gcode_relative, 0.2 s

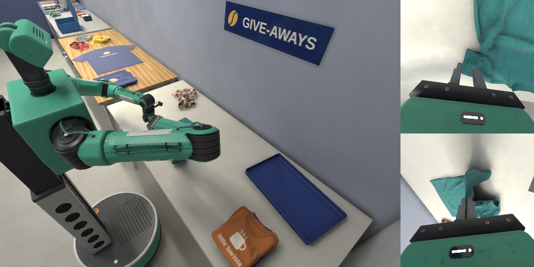R 464 -143 159, 40 13 -91, -91 5 -40, 2. L 466 128 72, 0 1 -100, 2 -100 -1, 26. Base. Camera 112 -840 950, 44 58 -69, 79 -61 0

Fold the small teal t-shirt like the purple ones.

T1 G91 G1 X0.0 Y0.0 Z0.0 A0.0 B0.0 C0.0 S4.6
T2 G91 G1 X0.0 Y-0.2 Z-0.5 A0.1 B0.0 C-0.3 S26.4
